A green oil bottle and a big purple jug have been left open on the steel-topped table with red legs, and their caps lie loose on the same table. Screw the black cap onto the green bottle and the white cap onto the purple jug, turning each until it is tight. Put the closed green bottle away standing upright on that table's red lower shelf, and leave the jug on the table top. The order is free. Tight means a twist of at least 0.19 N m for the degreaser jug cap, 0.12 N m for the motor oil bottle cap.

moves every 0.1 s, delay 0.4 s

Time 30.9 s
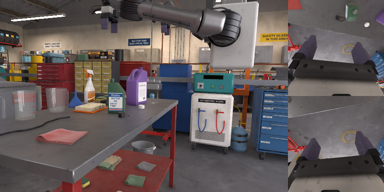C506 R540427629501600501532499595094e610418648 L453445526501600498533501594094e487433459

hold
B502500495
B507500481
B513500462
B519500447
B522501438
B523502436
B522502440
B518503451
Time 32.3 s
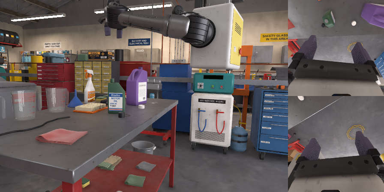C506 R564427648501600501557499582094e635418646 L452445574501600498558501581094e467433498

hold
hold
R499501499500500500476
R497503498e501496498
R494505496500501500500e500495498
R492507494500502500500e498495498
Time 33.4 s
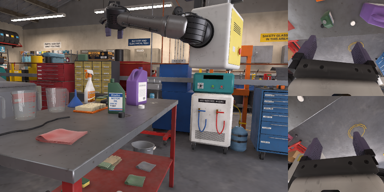C506 R563430646501600500560499580078e637417645 L453445575501600498559501581094e466433501

R476527479500504500500
R474531478500504501500e481498501
R473533479499505501500e479498501
R474533479499505500500e476499501
R474532479500504500500e473504503
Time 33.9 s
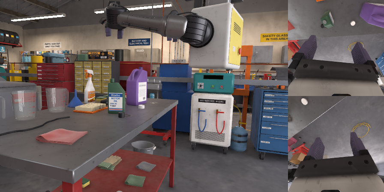C506 R553440637502600501565498576070e632416646 L453445575501600498559501581094e466433501

R475533480500504501500
R475535481500505501500
R475535481500505500500
R474535480500504500500
R475535481500504500500
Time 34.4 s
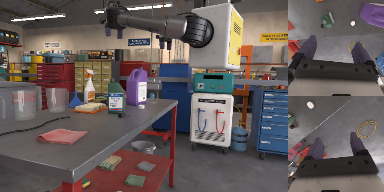C506 R539457626502600500571498570070e619416647 L453445575501600498559501581094e466433501

R477536483500504501500e469507497
R478537485499505501500e470510497
R478538486499505500500e470513497
R478538486500504500500e468514495
R479538486500504501500e470514494
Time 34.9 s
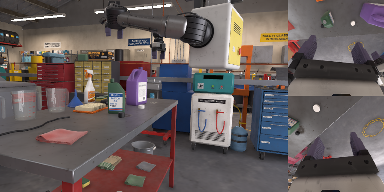C506 R526476615502600500577498564070e603420647 L453445575501600498559501581094e466433501

R481539487500504501500
R482540488500504500500
R483540488500504500500
R483540489500503501500
R484541491500502501500
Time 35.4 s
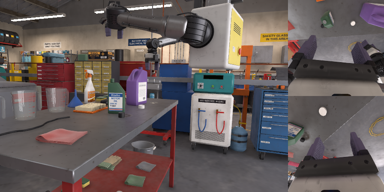C506 R514496608501600499582499557070e586426644 L453445575501600498559501581094e466433501

R485543492500502500500e477522491
R487542493
R488540494
R490538495
R491534496
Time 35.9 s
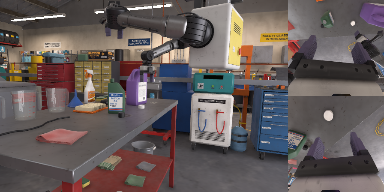C506 R505518602501600499585499553070e572439640 L453445575501600498559501581094e466433501

R493528498
R495524499
R496520500
R497516499
R498509500
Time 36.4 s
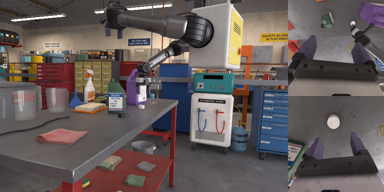C506 R500538599502600499585499552070e563451635 L453445575501600498559501581094e466433501

R499505501
R499502501
hold
hold
R500500500
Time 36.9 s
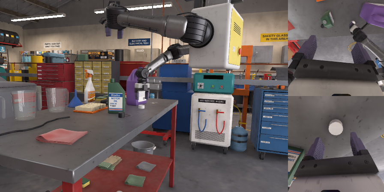C506 R498547599502600499585499552070e560458633 L453445575501600498559501581094e466433501

hold
R500503501
R500507501
R500512502
R499516502
R499518502
R499517502
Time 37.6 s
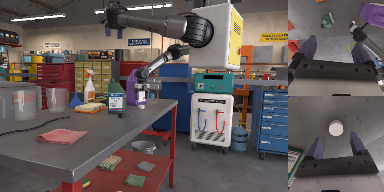C506 R498547599501600499585499552070e560459633 L453445575501600498559501581094e466433501

R499517502
R499516501501501501500
R500514501e496506496
R501509501500500500500
R500504501
